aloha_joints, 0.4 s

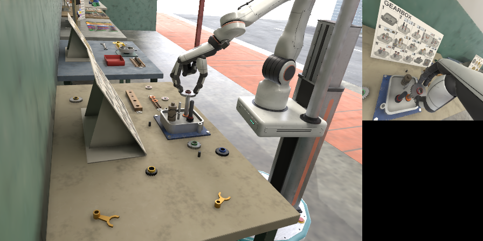R joints -22 -16 134 -50 43 57, 494 101 159, 1 2 -100, 94 -33 0, 40, tips 20 36 177, 34 95 178, 9 101 177, -15 60 80, -31 59 72. Torso joints 463. Base. Camera 725 1117 534, -18 -87 -45, -98 16 9
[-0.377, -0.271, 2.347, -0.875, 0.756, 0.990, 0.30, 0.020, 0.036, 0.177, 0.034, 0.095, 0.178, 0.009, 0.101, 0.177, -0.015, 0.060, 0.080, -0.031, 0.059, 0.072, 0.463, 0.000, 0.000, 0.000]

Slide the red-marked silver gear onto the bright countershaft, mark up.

[-0.379, -0.262, 2.357, -0.884, 0.738, 1.010, 0.19, 0.023, 0.055, 0.172, 0.032, 0.084, 0.175, 0.009, 0.094, 0.176, -0.015, 0.060, 0.080, -0.030, 0.059, 0.072, 0.463, 0.000, 0.000, 0.000]
